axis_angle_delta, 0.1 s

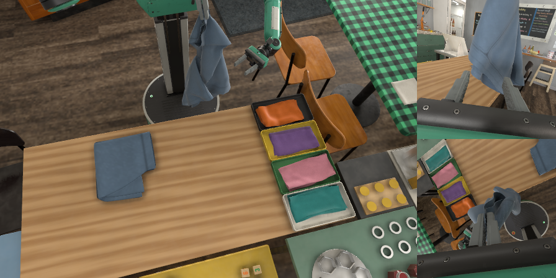R 459 35 662, 30 11 -95, -29 -94 -20, 4. L 378 242 247, 46 -89 5, -89 -46 0, 56. Base. Camera 1132 -151 1293, -39 13 -91, 26 97 3

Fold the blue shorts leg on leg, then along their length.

right position: 0.2 0.1 0.0; rotation: 0.02 0.85 -0.52 0.2; gripper: 0.1
left position: 0.1 0.0 -0.1; rotation: -0.65 0.51 -0.56 0.3
base: 0.0 0.0 0.0
